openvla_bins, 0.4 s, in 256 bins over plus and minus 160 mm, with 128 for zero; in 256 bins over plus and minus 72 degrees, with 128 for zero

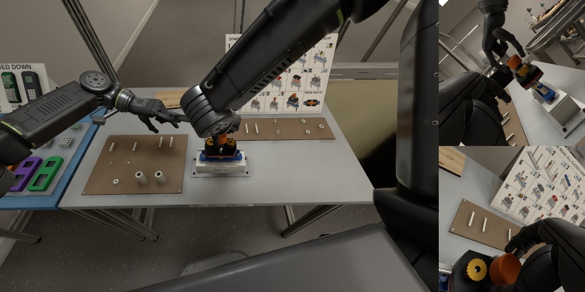R 4 -27 484, 0 60 80, 37 -74 56, 42, tips 13 12 105, 20 66 105, 5 66 105, -8 34 52, -18 33 47. L -165 -54 539, 43 58 69, -90 16 42, 46, tips 12 1 103, 13 -79 103, 5 -36 62, -8 -33 55, -18 -32 50. Base. Head -13 53. Camera 535, 0 -59 -80

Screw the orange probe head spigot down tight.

128 128 128 128 78 61 135 128 128 128 128 128 128 128 128 128 128 128 129 129 128 130 129 128 128 128 128 128 144 128 128 128 128 128 128 128 128 128 128 128 128 128 128 128 128 128 128 128 128
